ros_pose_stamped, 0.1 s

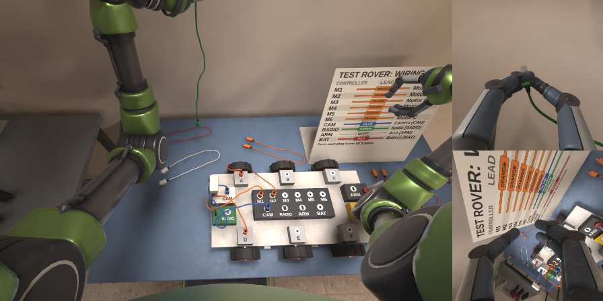R 529 -504 1167, 39 24 -89, -80 -39 -45, 24, tips 0 -22 145, 12 20 147, -12 20 146. L 674 8 1449, 69 -71 14, -2 -22 -98, 1, tips 0 12 145, 12 2 143, -12 -14 147. Base. Head -1 60. Camera 102 -4 1647, 50 -1 -87, -3 -100 0
right_pose: {position: {x: 0.5294, y: -0.5037, z: 1.1667}, orientation: {x: -0.828, y: 0.509, z: -0.107, w: 0.208}}
right_gripper: {position: 0.0245}
right_thumb: {thumb_x: 0.0000, thumb_y: -0.0216, thumb_z: 0.1453}
right_index: {index_x: 0.0115, index_y: 0.0198, index_z: 0.1468}
right_middle: {middle_x: -0.0115, middle_y: 0.0202, middle_z: 0.1463}
left_pose: {position: {x: 0.6741, y: 0.0083, z: 1.4491}, orientation: {x: -0.295, y: 0.585, z: -0.722, w: 0.222}}
left_gripper: {position: 0.0012}
left_thumb: {thumb_x: 0.0000, thumb_y: 0.0124, thumb_z: 0.1449}
left_index: {index_x: 0.0115, index_y: 0.0022, index_z: 0.1427}
left_middle: {middle_x: -0.0115, middle_y: -0.0140, middle_z: 0.1467}
base: {forward: 0.0000, left: 0.0000, turn_left: 0.000}
head: {pan: -0.026, tilt: 1.047}

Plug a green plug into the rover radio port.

right_pose: {position: {x: 0.5294, y: -0.5035, z: 1.1668}, orientation: {x: -0.828, y: 0.509, z: -0.107, w: 0.207}}
right_gripper: {position: 0.0243}
right_thumb: {thumb_x: 0.0000, thumb_y: -0.0214, thumb_z: 0.1452}
right_index: {index_x: 0.0115, index_y: 0.0197, index_z: 0.1469}
right_middle: {middle_x: -0.0115, middle_y: 0.0203, middle_z: 0.1463}
left_pose: {position: {x: 0.6561, y: 0.0325, z: 1.4507}, orientation: {x: -0.286, y: 0.574, z: -0.736, w: 0.218}}
left_gripper: {position: 0.0000}
left_thumb: {thumb_x: 0.0000, thumb_y: 0.0039, thumb_z: 0.1418}
left_index: {index_x: 0.0115, index_y: 0.0024, index_z: 0.1430}
left_middle: {middle_x: -0.0115, middle_y: -0.0005, middle_z: 0.1409}
base: {forward: 0.0001, left: -0.0001, turn_left: 0.000}
